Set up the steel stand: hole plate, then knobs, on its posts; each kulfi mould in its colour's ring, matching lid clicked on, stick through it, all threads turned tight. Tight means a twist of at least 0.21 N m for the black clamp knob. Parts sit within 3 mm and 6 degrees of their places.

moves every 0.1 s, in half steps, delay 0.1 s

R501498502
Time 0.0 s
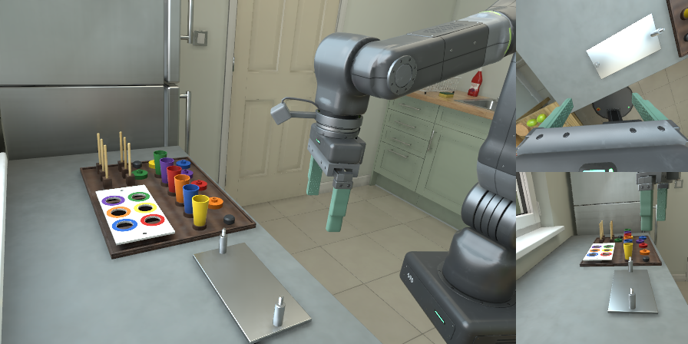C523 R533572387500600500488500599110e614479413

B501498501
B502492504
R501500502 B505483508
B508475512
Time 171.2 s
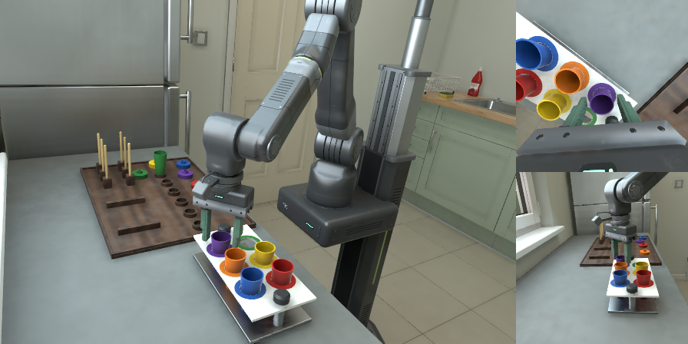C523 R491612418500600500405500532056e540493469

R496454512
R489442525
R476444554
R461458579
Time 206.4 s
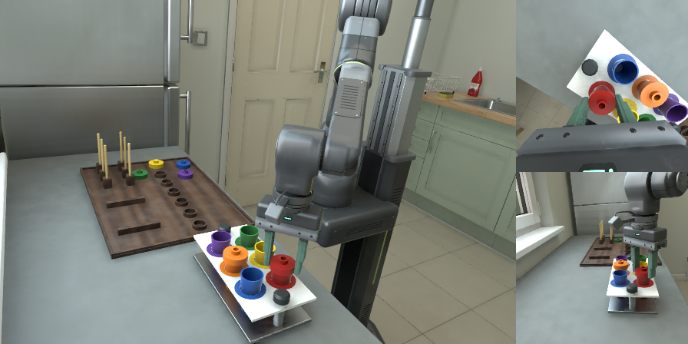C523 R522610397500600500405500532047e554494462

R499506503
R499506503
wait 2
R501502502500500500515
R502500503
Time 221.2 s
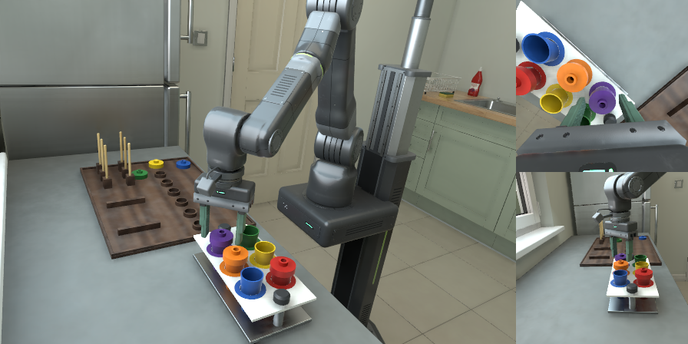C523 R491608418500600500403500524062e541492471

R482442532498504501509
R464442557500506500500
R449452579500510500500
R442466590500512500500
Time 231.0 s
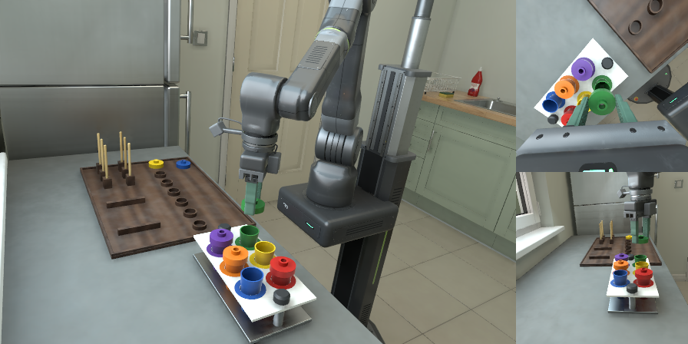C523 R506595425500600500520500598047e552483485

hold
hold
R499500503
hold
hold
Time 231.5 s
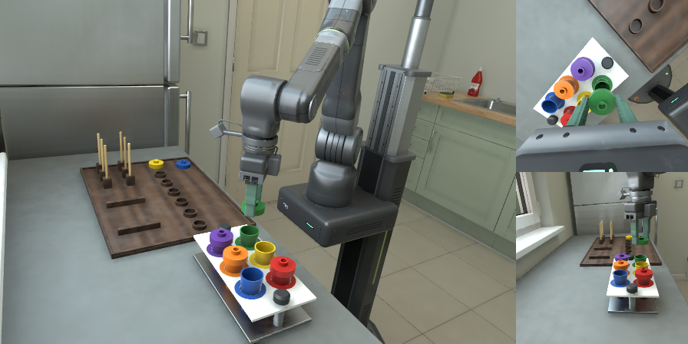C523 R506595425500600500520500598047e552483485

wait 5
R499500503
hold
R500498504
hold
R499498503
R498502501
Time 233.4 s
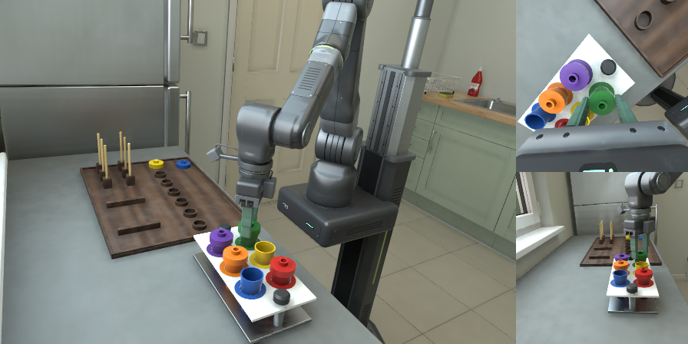C523 R505609426500600500520500598047e548487477

R499510503
R499508503
R499508503
R501508502
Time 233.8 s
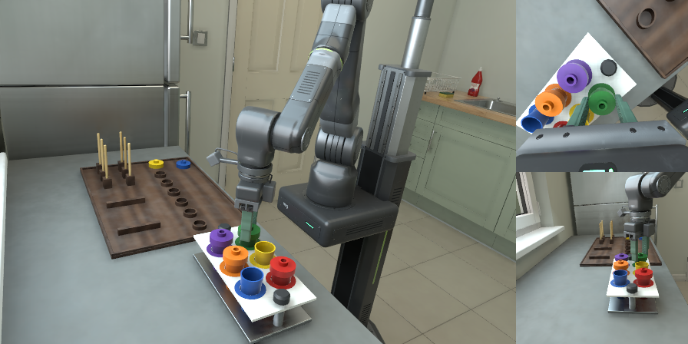C523 R505610426500600500520500598047e548487477

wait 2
R499506503500500500515
R499502503
hold
R501502502
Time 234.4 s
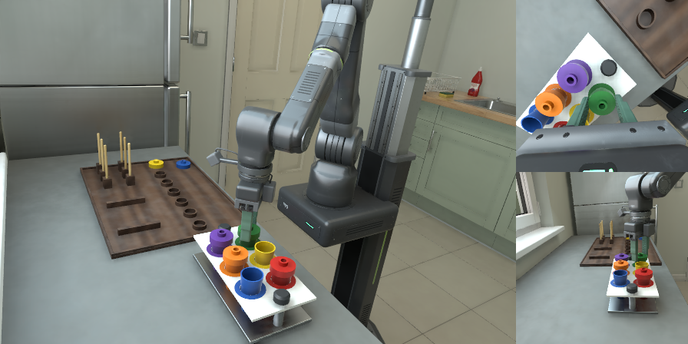C523 R505610426500600500520500598061e548487477

hold
hold
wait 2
R499486503
R499472505
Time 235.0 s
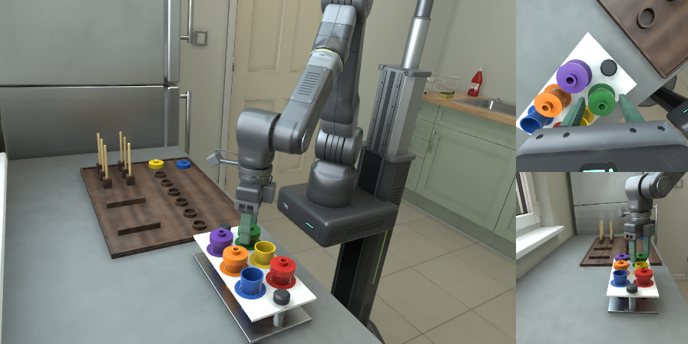C523 R505610426500600500520500598062e548487477

R494450517500504500500
R487436533500506500500
R475436559500510500500
R465448582500516500500
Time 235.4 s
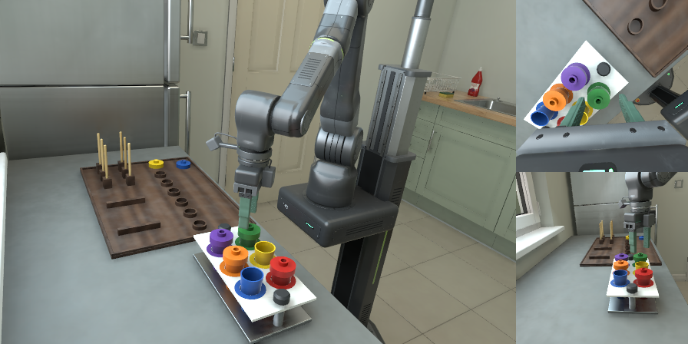C523 R503599431500600500523500597062e551482488

R458464597500520500500
R456480601500520500500
R455492604502520499500
R455500604503520501500
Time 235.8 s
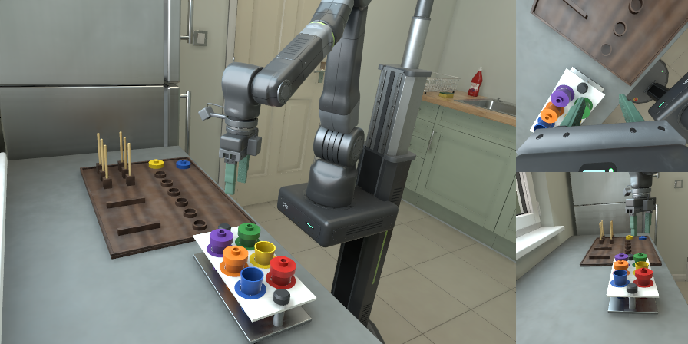C523 R493593454500600499539501592062e552479499

R453508605501520502500
R455512604501520502500
R455516604502520499500
R455520604502520499500
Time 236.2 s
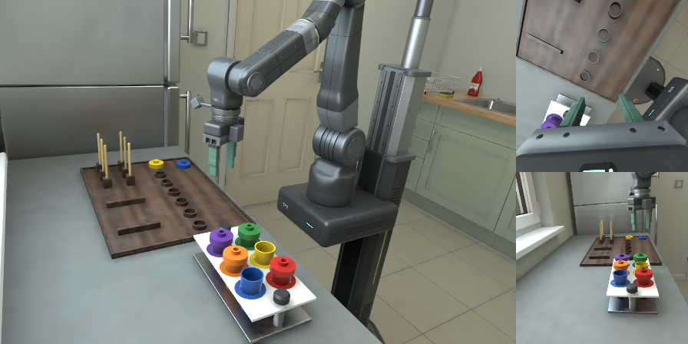C523 R484594473500600499550501586062e549479505

R454520602501520502500
R454518602501520502500
R454520602503520501500
R454520602503520501500
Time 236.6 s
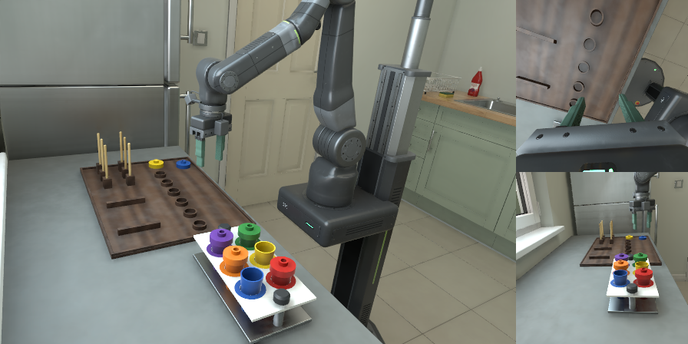C523 R474598496500600499563501578062e542480509

R454520602501520502500
R455520604501520502500
R454520602503520501500
R454520602503520501500
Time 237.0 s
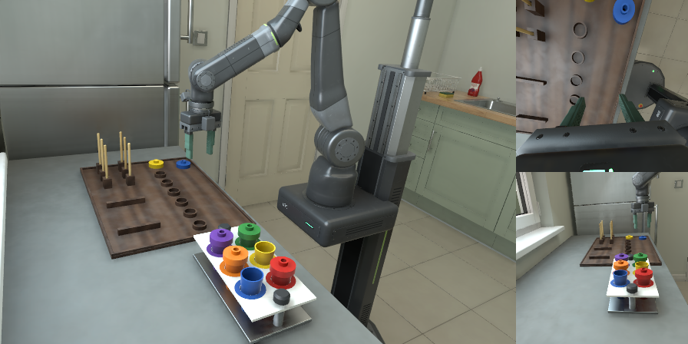C523 R464602518500600499574501568062e532483514

R454520602503520501500
R456520601501520502500
R458524597500518500500
R460528589502516499500
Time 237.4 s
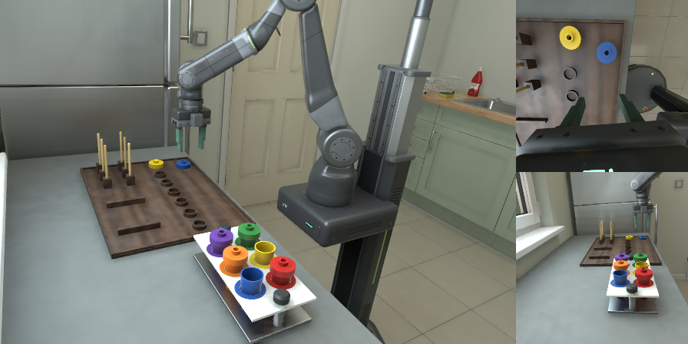C523 R454607539500600499583501556062e520488522

R468532571503514501500
R477532551501510502500
R487528529501506502500
R496522512
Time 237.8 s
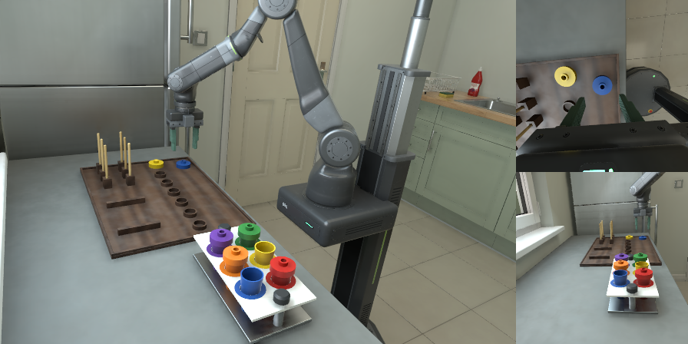C523 R448614554500600499588500548062e511493528

R501510502
hold
hold
hold
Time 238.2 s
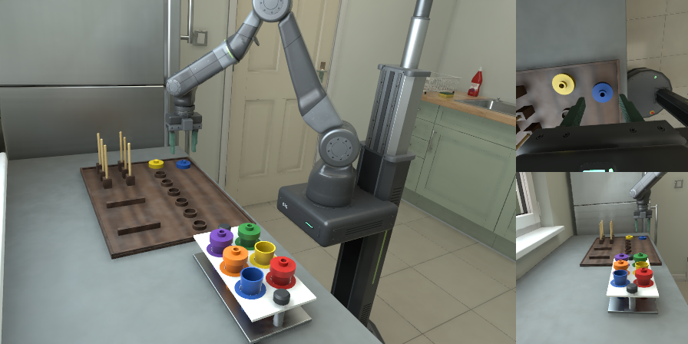C523 R448616554500600500588500548062e510494528

hold
R503498498
hold
R502498496
hold
R503500498
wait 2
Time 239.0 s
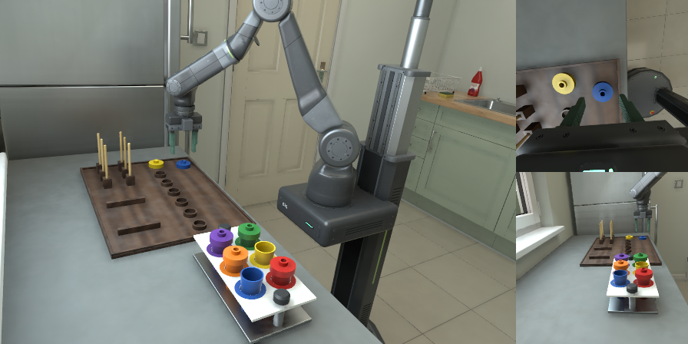C523 R448616554500600500588500548062e510494528

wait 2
R502506499
R502518499
R503532498
R503542498
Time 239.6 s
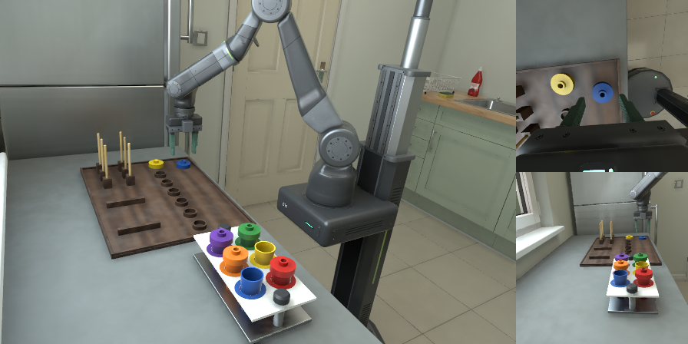C523 R448619554500600500588500548062e508495528

R503540498
R503532501
R503522501
R503512498
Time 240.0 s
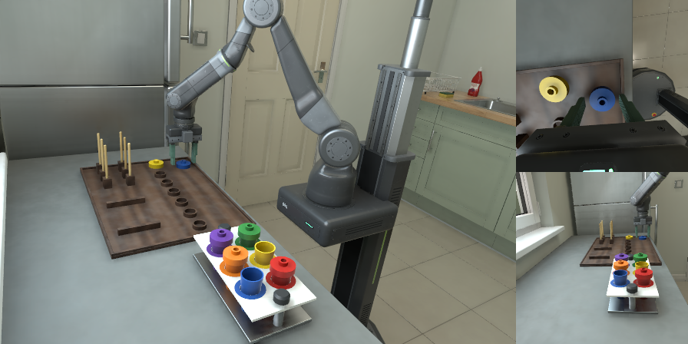C523 R448627554500600500588500548062e503498529

R503508498500500500460
R503508498500500500460
R502508499498500501460
hold
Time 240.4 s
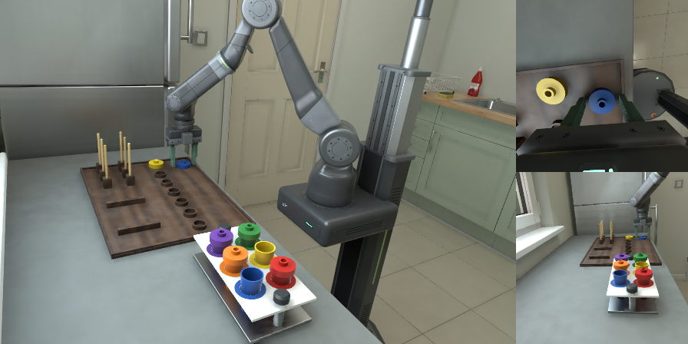C523 R448627554501600501588499548062e503499529

hold
R500508496499500503460
R501508497499500503490
R501508497499500503490
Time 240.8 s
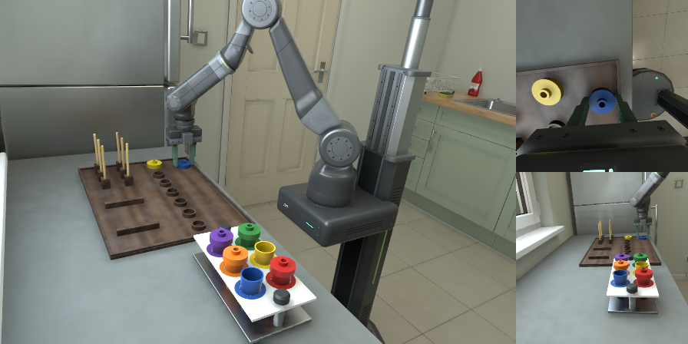C523 R448627554501600501588499548047e503499529

R501508497499500503490
hold
hold
hold
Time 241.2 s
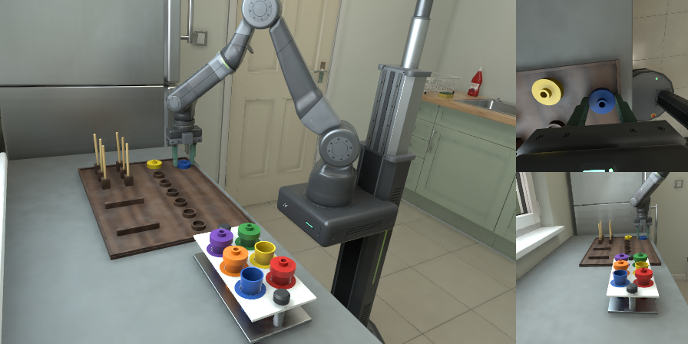C523 R448627554501600501588499548047e503499529

hold
hold
hold
hold
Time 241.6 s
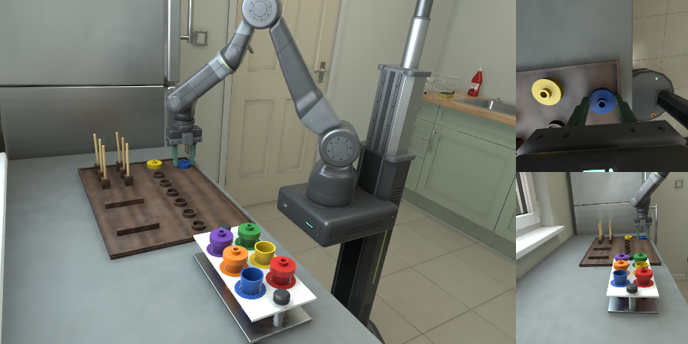C523 R448627554501600501588499548047e503499529

hold
R501496497
R500480496
R505452492498500501500
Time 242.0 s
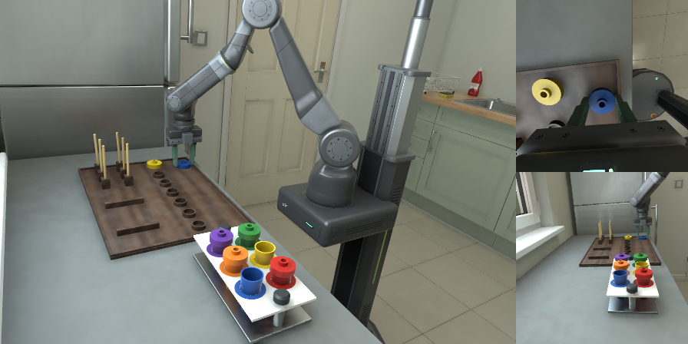C523 R448627554500600501588500548047e504498529

R510428482
R518424456500494500500
R529432427500490500500
R536448408500488500500
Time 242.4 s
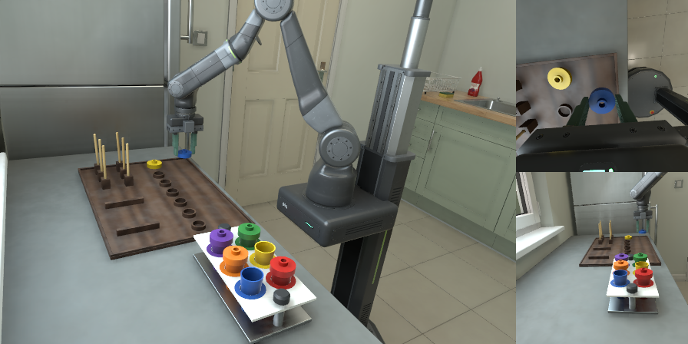C523 R451613547500600500586500550047e517490523

R538462400500486500500
R537472399498486501500
R538478396497486499500
R540484395499486498500
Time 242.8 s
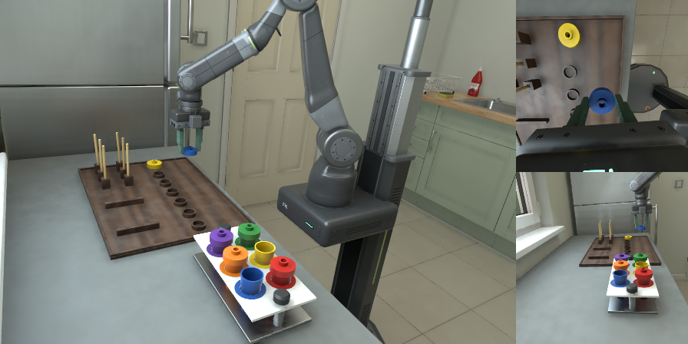C523 R458605526499600500581500559047e528484514

R540486392500484500500
R539486393498484501500
R540486395497486499500
R540488395497486499500
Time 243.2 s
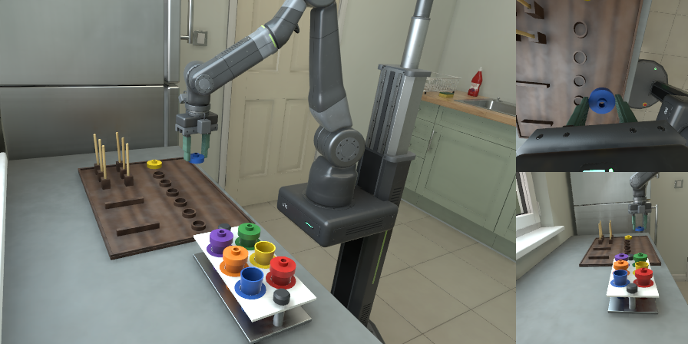C523 R466602503499600500574500568047e537482507

R539488393499486498500
R539486393500486500500
R539486393498486501500
R540486395497484499500
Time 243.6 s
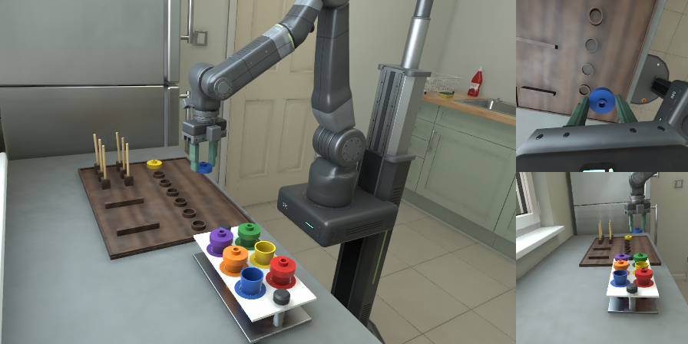C523 R475599480499600501566500575047e543481502

R540486395497484499500
R539488393497486499500
R537488394498486501500
R537486394500486500500
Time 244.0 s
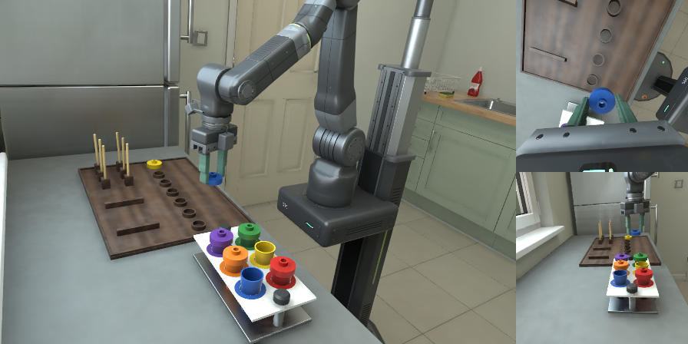C523 R483596457499600500558501582047e546481495

R539486393499486498500
R539486393499486498500
R537486394497486499500
R537488394498484501500
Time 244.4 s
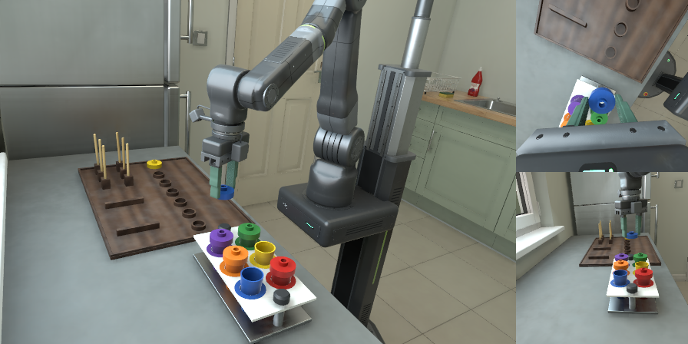C523 R491593434499600500549500587047e547484486

R537488394498484501500
R538486396499486498500
R539486397499486498500
R538492400498486501500
